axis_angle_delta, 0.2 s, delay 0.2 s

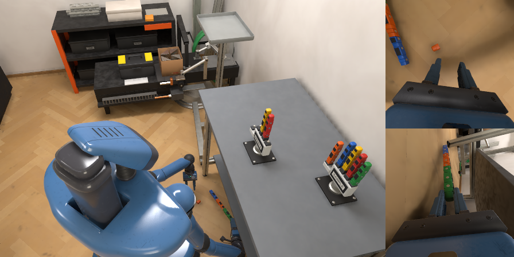R 462 -353 70, 80 56 -19, 15 12 98, 22. L 499 -1 115, -33 -27 -90, -62 78 0, 42. Base. Camera -364 -560 1770, 59 37 -72, 54 -84 1

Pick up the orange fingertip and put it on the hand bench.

right position: 0.0 0.0 0.1; rotation: 0.81 -0.59 0.01 0.5; gripper: 0.0
left position: -0.5 -3.8 -2.5; rotation: 0.24 -0.47 -0.85 30.1
